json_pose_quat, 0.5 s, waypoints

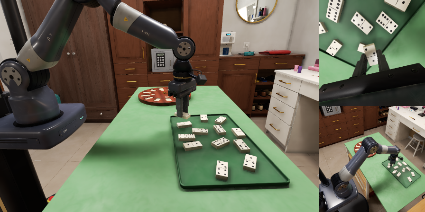R 613 16 72, -1 3 -100, -58 -81 -2, 26. Base. Camera 583 -564 316, -9 93 -35, 100 8 -4
{"arm": {"position": [0.613, 0.016, 0.072], "rotation": [0.014, -0.952, 0.305, 0.008], "gripper": 0.026}, "base": [0.000, 0.000, 0.000]}

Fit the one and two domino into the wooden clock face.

{"arm": {"position": [0.573, 0.203, 0.073], "rotation": [0.030, -0.860, 0.509, 0.007], "gripper": 0.019}}
